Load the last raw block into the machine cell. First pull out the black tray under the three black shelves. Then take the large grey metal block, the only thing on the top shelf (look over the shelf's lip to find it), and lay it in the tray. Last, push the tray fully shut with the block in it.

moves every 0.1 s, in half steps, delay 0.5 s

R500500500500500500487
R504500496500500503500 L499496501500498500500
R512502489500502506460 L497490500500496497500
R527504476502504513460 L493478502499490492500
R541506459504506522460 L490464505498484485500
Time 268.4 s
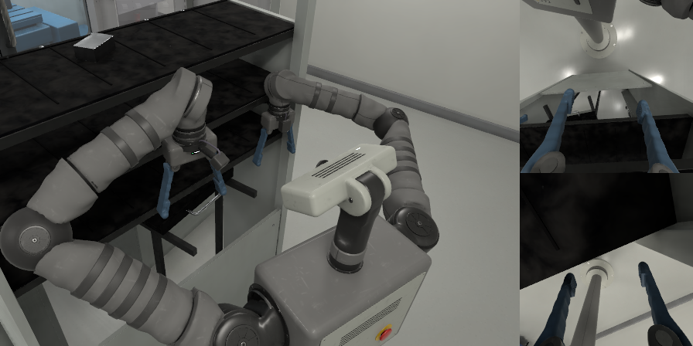C539 R523704525503600497582499557124e601657509 L469662413506600497416503445124e421625359

R544514451502510531474 L486450507499476480500
R535526448497514537487 L488442508499472477500
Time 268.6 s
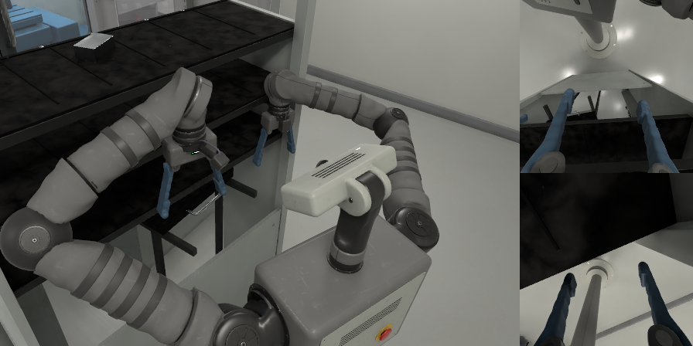C539 R523704525503600497582499557120e602657509 L469662413506600497417503445124e421625359

R513542458491516540500 L486438507497470476500
R490552472485518541500 L485438508497470476500
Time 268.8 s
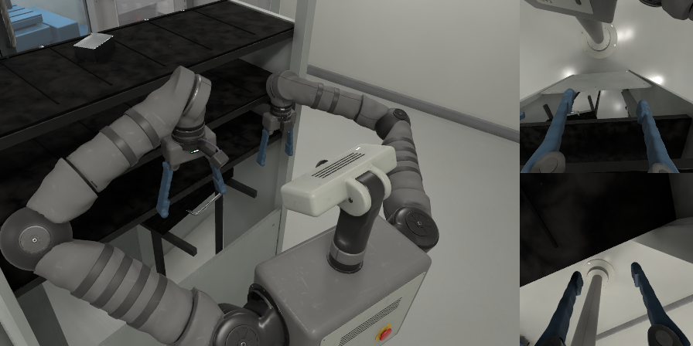C539 R525705522499600498583502556075e605658509 L469660413509600497418505442124e421625358

R471562485480518541500 L485436508497470476500
R458566493477518541500 L485436508497470476500
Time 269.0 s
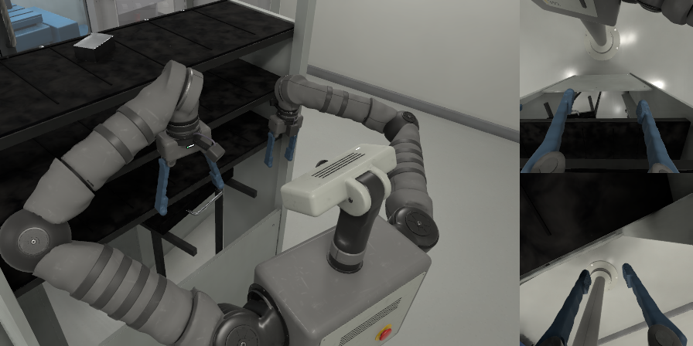C539 R528705519492600500584507554054e615661508 L468657414514599497422509439124e421625358

R454568494477518541500 L485436508497470476500
R452568497478518540500 L485436508497470476500
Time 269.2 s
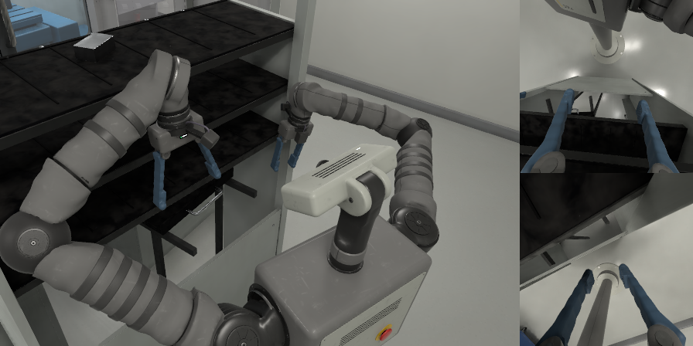C539 R530708515481598499585517550051e624666506 L468651414521598498428514432124e421625357

R451566494478518540500 L485438508498470475500
R450566493477518541500 L485438508498472475500
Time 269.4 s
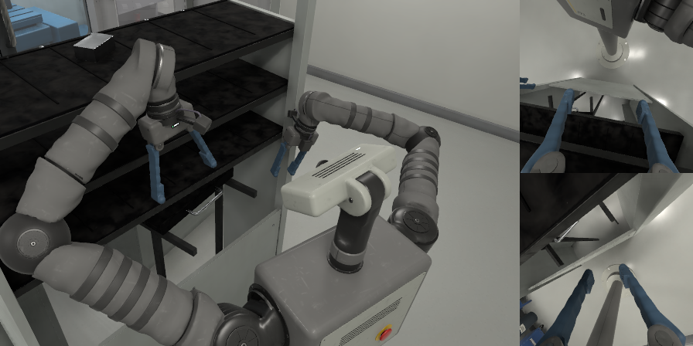C539 R528714513470595495585529545051e629672505 L467646415528596499436518426124e422624356

R451564492478518542500 L485438508498470475500
R453566496478520542500 L484438509497470476500
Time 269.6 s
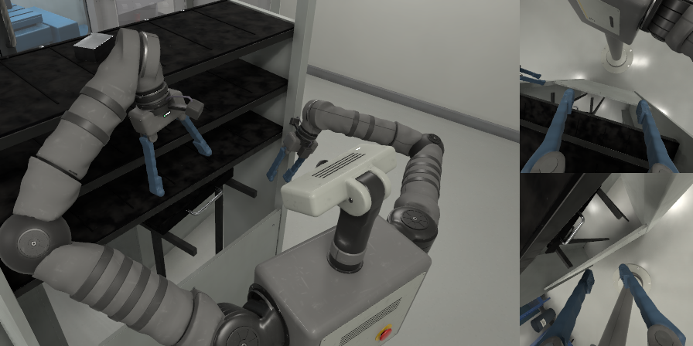C539 R525719513459591491583542538051e633677503 L467641415535594501444522420124e422624356

R450562499480520541500 L484442512499470477500
R446558503478520540500 L485446514499470477500
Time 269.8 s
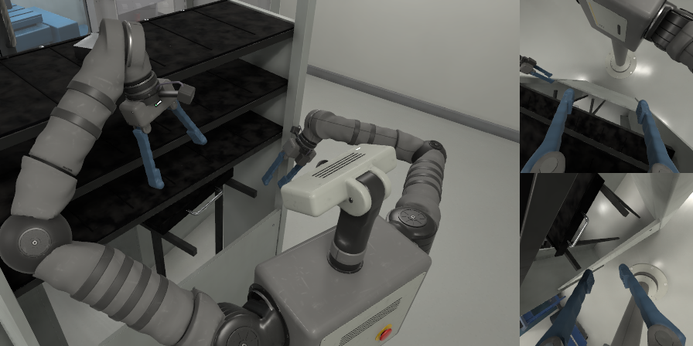C539 R521725512448585488579553531051e635682502 L466635416541591504453525415124e423623356

R441550506478522540500 L485454514500468479500
R434542511478522540500 L485460514500466479500
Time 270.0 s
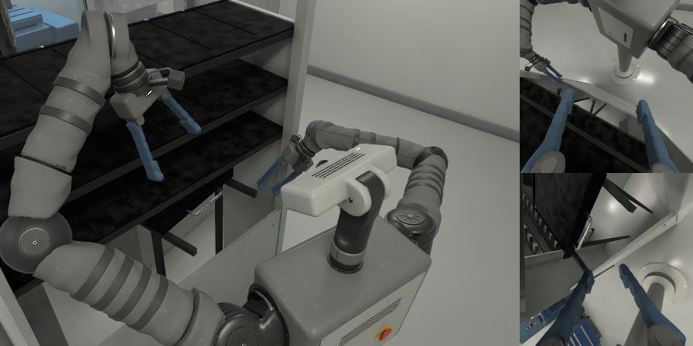C539 R516730511438577485574563523051e638686501 L465630417548588507462528412124e423623356

R430536516480524538500 L485464514500466482500
R426532520480524538500 L485466514500466482500
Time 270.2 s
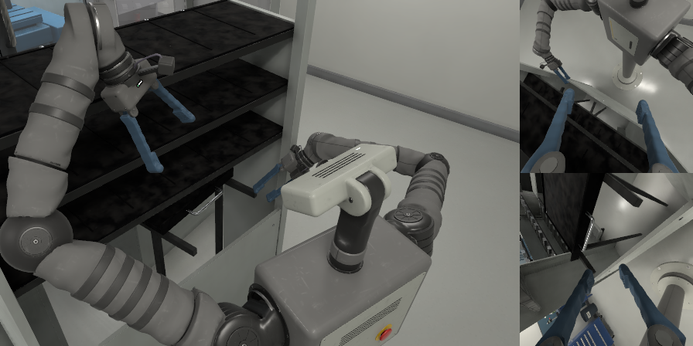C539 R512736511429568484567573515051e639691499 L465624418553584511472529409124e423622356

R423532520482524535500 L487468515502466483500
R419534519485520529500 L485470516503466481500
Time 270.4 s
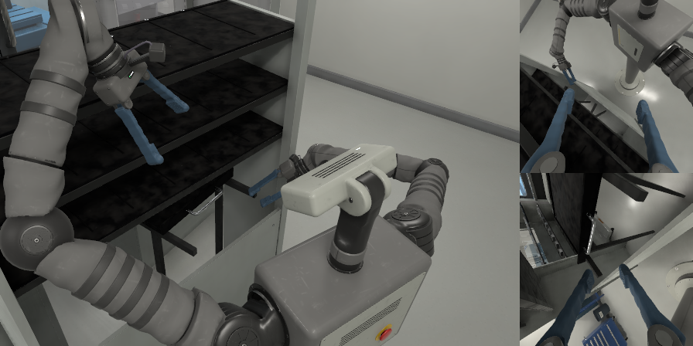C539 R508740511421559484559581506051e639696498 L464620419557581516482531406124e423623357

R416532514489516522500 L485472516502466483500
R413530508492510515500 L485474516502468483500
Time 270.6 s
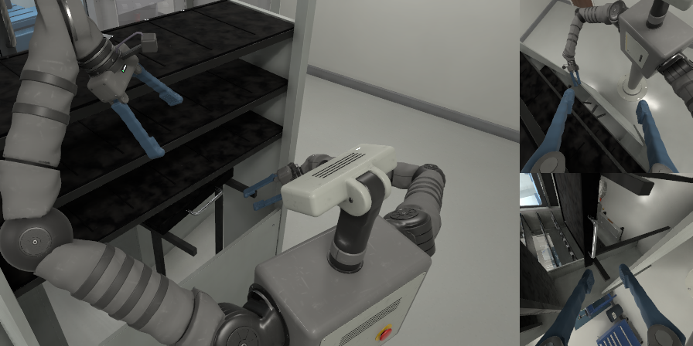C539 R502743512414549486550587498051e637701498 L463617421560577522494531405124e422624357

R424524505 L489476512502472486500
R442518502 L489482509501480490500
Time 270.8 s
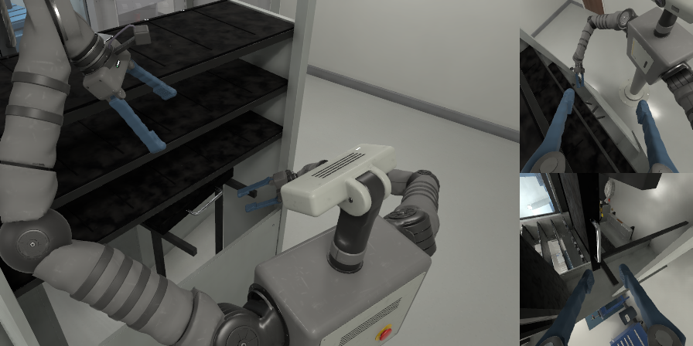C539 R496746514409539490540591490051e634708497 L463614422561574528505531405124e422624356

R466510502 L493490505501488493500
hold
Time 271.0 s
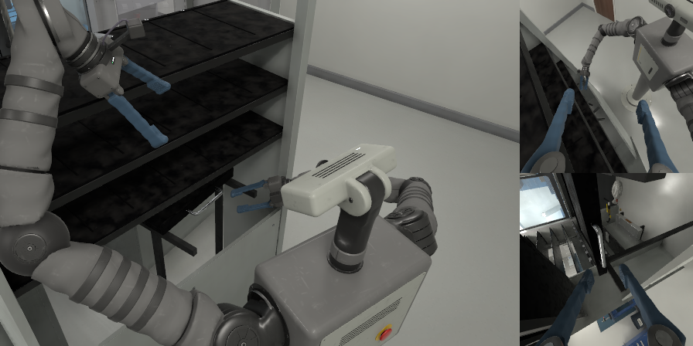C539 R489748515406532493533593484051e629714497 L462611424561571534516531406124e421626356

R494500500
L500500500
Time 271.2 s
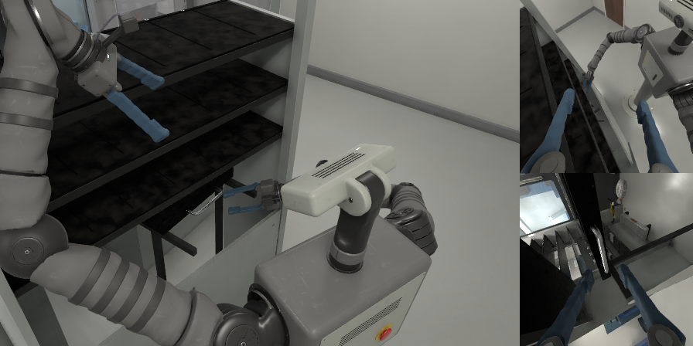C539 R482750516405529494530594482051e623718497 L461609426561568540526531408124e420627355

hold
hold
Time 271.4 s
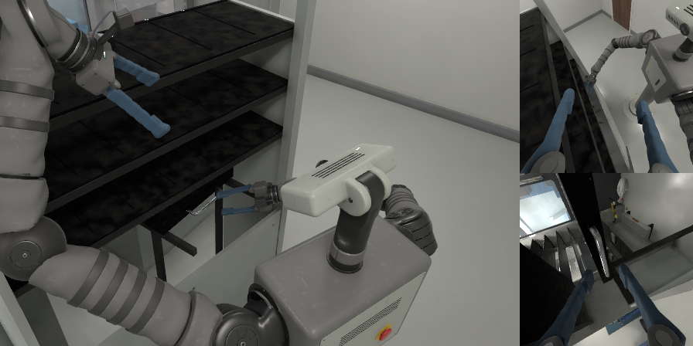C539 R478752516404529494529594482051e619720498 L461608426561567543530530410124e420627355

R492504501500500500503
R483508501500500500490
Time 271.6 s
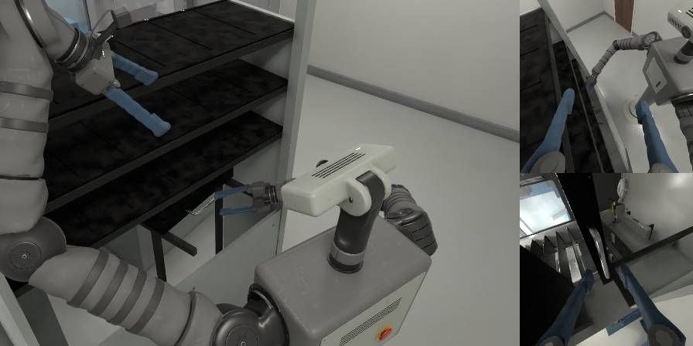C539 R477752516404529494529594482051e619719498 L461608426561566543531530410124e420627355

R466512502
R456514504499500499487
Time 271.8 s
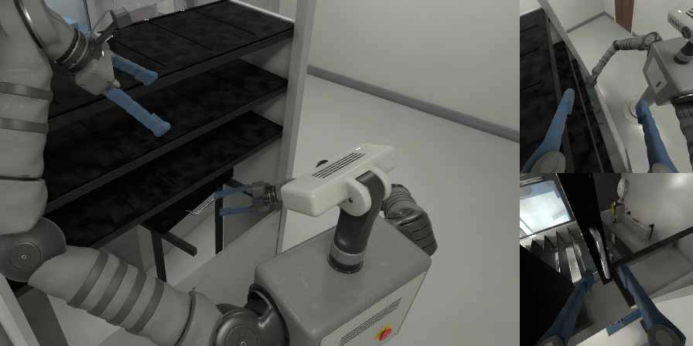C539 R477751516404529495529594482051e618719498 L461607426561566543531530410124e420627355

R455514506
R463512505
R479506503
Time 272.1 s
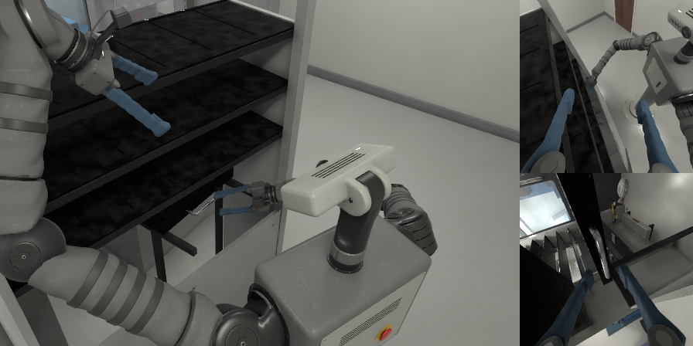C539 R477752516404529495529594482051e617720498 L461607426561566543531530410124e420627355

hold
hold
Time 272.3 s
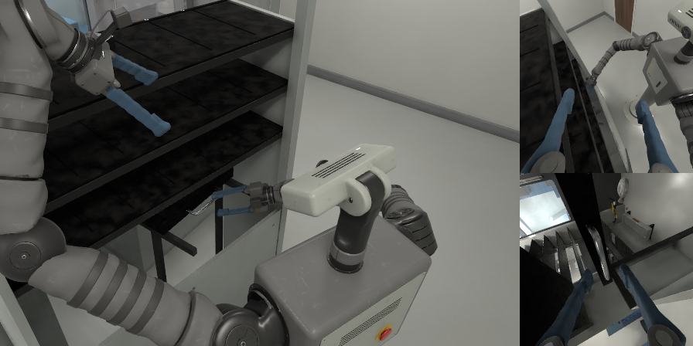C539 R474753516404529494529594482041e614721498 L461608427561566543531530410124e420627355

R499500501500502500461
hold
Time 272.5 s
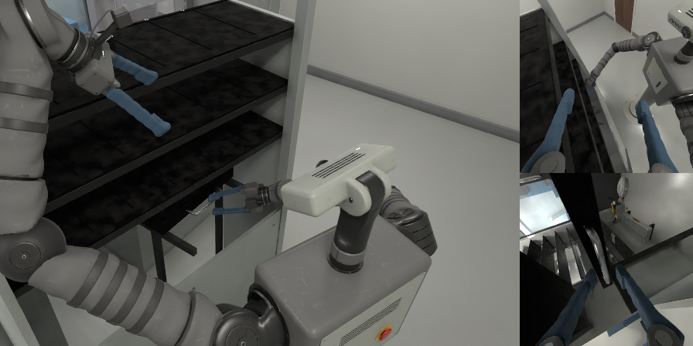C539 R470754516405529494530594482038e610722499 L461608427561566543531530410124e420627355

hold
hold
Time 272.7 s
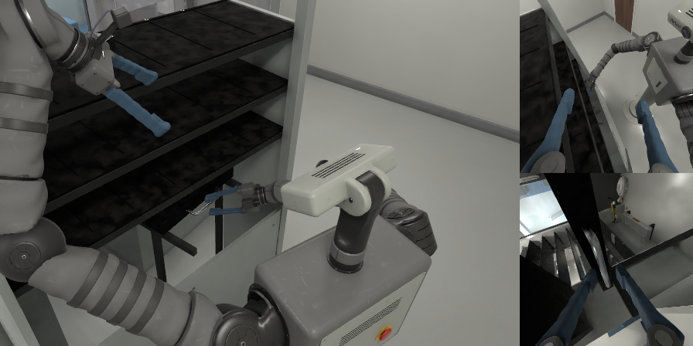C539 R468754516405529494530594481038e609722499 L461608427561566543531530410124e420627355

hold
hold
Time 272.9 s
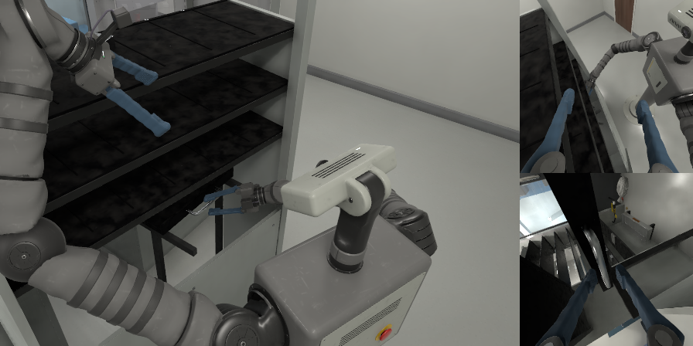C539 R468754517405529494530594481038e609722499 L461607427561566543531530410124e420627355

R504506498
R512504492 L499496501499496499500
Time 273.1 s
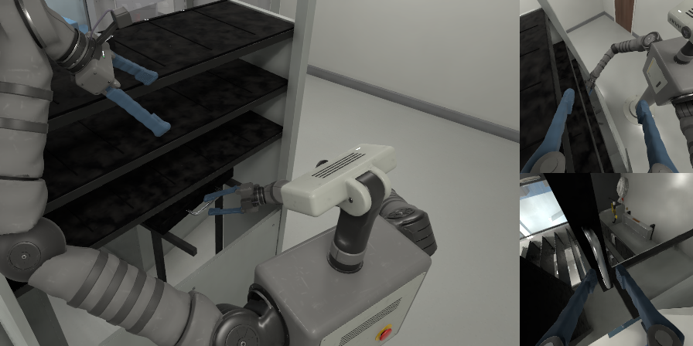C539 R468754517404529495530594481029e609722499 L461607427561566543531530410124e420627355

R525504484 L496492504500490497500
R545504470e546470506 L492484509499480492500
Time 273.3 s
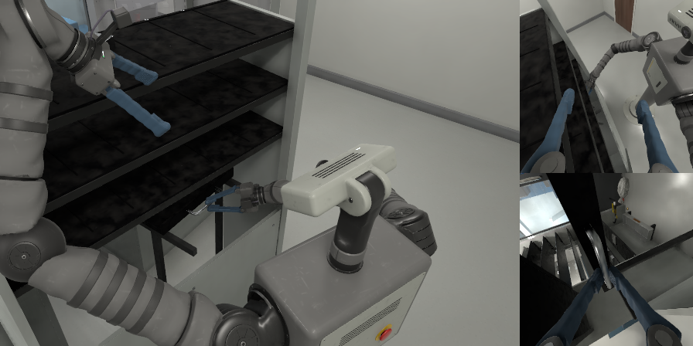C539 R468754517404529495529594481011e609722499 L461607426561566543531530410124e420627355

R564502458501500499500e563454508 L487478515502472486500
R584502444e577430512 L479474521502466483500
R599500433501500499500e580406515 L473470527500462482500
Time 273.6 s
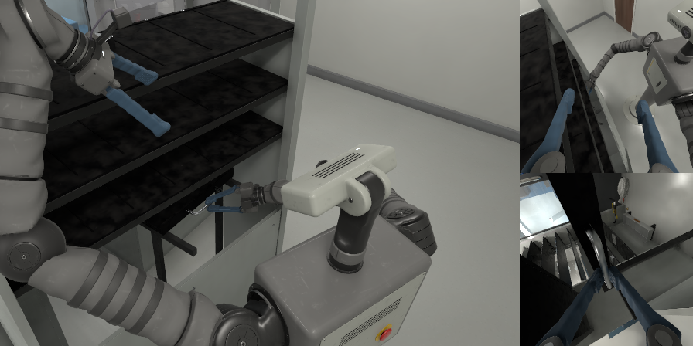C539 R468754517404529495529594481010e609721499 L461608426561566544531530410124e420627355

R608502430e583404509 L463472536500458482500
R613502429500500497500e585422495 L450476547500456484500
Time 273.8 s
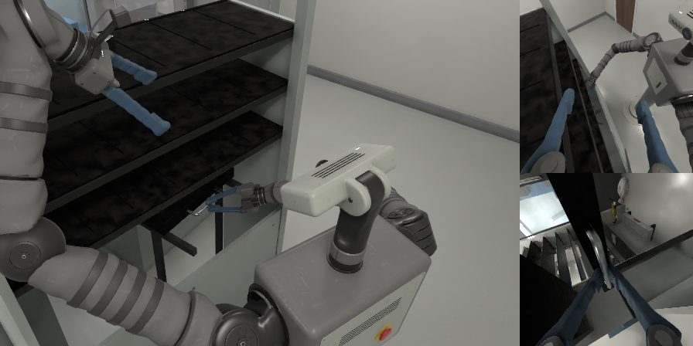C539 R469754516404529495529594481010e612720499 L460607427560566545534530411124e420627354

R612502431500500497500e588444479 L434482556500456484500
R610502430 L423484563499456486500
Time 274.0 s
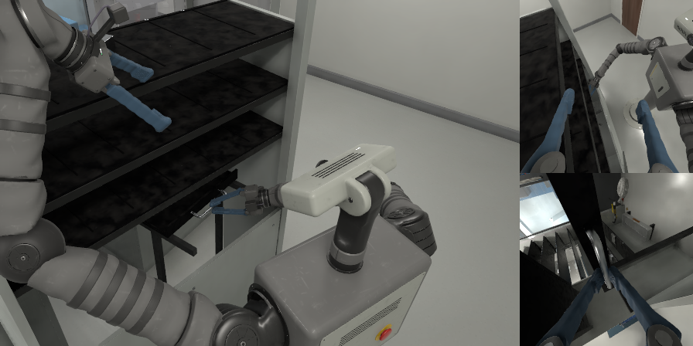C539 R475754512404529496529594482010e618715500 L459605429559563550543528414124e419628354

R609502431 L415488569499456486500
R608504433500502497500 L411490571499454489500
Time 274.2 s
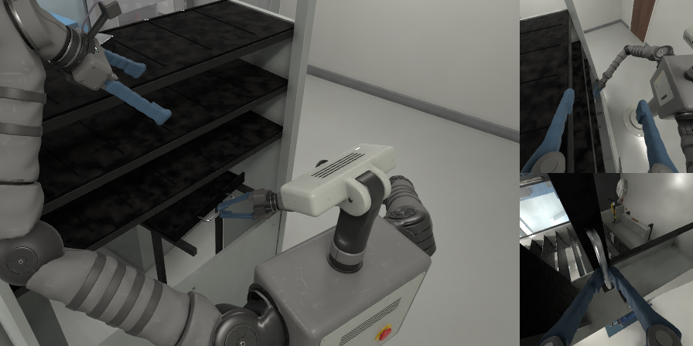C539 R483754507404529496529594482010e625707502 L457602432557560557554526420124e419628354

R608504433 L408490571499454489500
R611504432 L407490572498454490500
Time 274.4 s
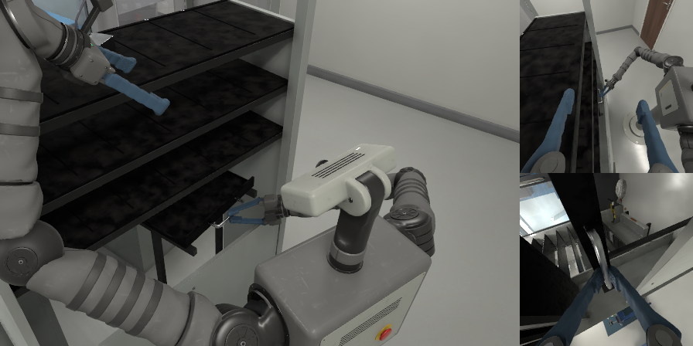C539 R492754501404529497529594482010e632701500 L453600436552557564565523427124e419628354

R610502430 L405488571498454487500
R608502430500502497500 L407490572496454489500
